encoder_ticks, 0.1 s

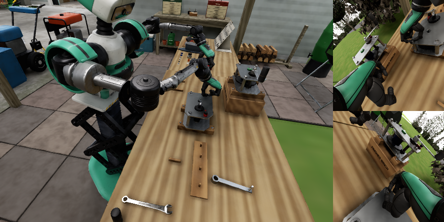R joints 92 5 -88 81 59 -64 47, 521 163 959, 0 0 -100, 82 57 0, 5, tips 18 32 107, 19 60 107, 6 44 76, -10 41 68, -21 40 61. L joints 77 97 -65 118 94 -57 1, 445 375 1023, 0 0 -100, -94 34 0, 21, tips 17 -22 107, 17 -72 108, 6 -44 74, -10 -40 66, -22 -39 59. Torso joints 256. Base. Camera 547 -632 1447, -24 74 -62, 94 35 5
3091,2107,1046,2970,2720,1322,2579,5,18,32,107,19,60,107,6,44,76,-10,41,68,-21,40,61,2930,3156,1307,3386,3121,1398,2059,21,17,-22,107,17,-72,108,6,-44,74,-10,-40,66,-22,-39,59,256,0,0,2048

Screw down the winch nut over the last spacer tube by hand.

3091,2106,1046,2969,2720,1322,2580,12,20,28,106,18,66,107,6,44,75,-10,41,67,-21,40,61,2930,3157,1307,3386,3121,1398,2059,21,17,-22,107,16,-72,108,6,-44,74,-10,-40,66,-21,-39,59,256,0,0,2048
